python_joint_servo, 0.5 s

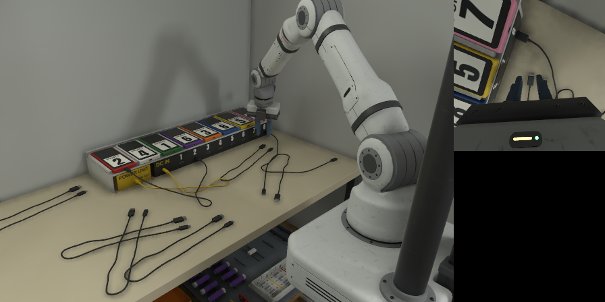R joints 20 47 85 -10 40 47, 663 -245 57, 9 -15 -98, -87 -50 0, 28. Torso joints 544. Base. Camera -250 708 600, 69 -58 -43, -65 -76 0
arm.servo_j([0.348, 0.825, 1.484, -0.176, 0.699, 0.826])
arm.gripper.move(0.028)
torso.move(0.544)
base.move(0.000, 0.000, 0.000)

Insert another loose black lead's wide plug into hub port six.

arm.servo_j([0.321, 0.844, 1.508, -0.218, 0.698, 1.096])
